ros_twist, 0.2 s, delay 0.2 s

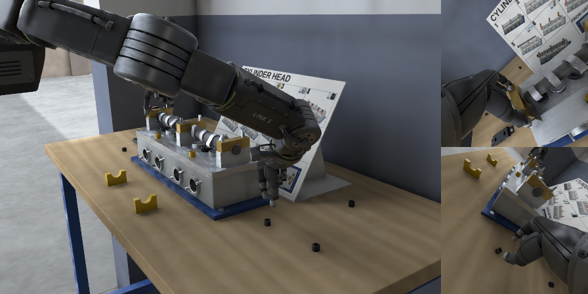R 476 -378 64, 0 0 -100, 24 97 0, 16, tips 13 19 105, 13 60 105, 5 36 63, -8 33 56, -18 33 50. L 477 153 156, 0 0 -100, -100 -2 0, 49, tips 13 2 105, 12 -80 106, 6 -38 53, -8 -36 47, -18 -35 43. Base. Camera -41 -1058 442, 49 82 -30, 85 -52 -3

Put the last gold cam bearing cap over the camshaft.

right_twist: {linear: {x: 0.000, y: 0.000, z: 0.000}, angular: {x: 0.00, y: 0.00, z: 0.00}}
right_gripper: {position: 0.016}
right_thumb: {thumb_x: 0.000, thumb_y: 0.000, thumb_z: 0.000}
right_index: {index_x: 0.000, index_y: 0.000, index_z: 0.000}
right_middle: {middle_x: 0.000, middle_y: 0.000, middle_z: 0.000}
right_ring: {ring_x: 0.000, ring_y: 0.000, ring_z: 0.000}
right_little: {little_x: 0.000, little_y: 0.000, little_z: 0.000}
left_twist: {linear: {x: 0.000, y: 0.000, z: 0.005}, angular: {x: 0.00, y: 0.00, z: 0.00}}
left_gripper: {position: 0.053}
left_thumb: {thumb_x: 0.000, thumb_y: 0.066, thumb_z: -0.007}
left_index: {index_x: 0.001, index_y: -0.060, index_z: -0.007}
left_middle: {middle_x: 0.000, middle_y: 0.000, middle_z: 0.000}
left_ring: {ring_x: 0.000, ring_y: 0.000, ring_z: 0.000}
left_little: {little_x: 0.000, little_y: 0.000, little_z: 0.000}
cmd_vel: {linear: {x: 0.000, y: 0.000}, angular: {z: 0.00}}
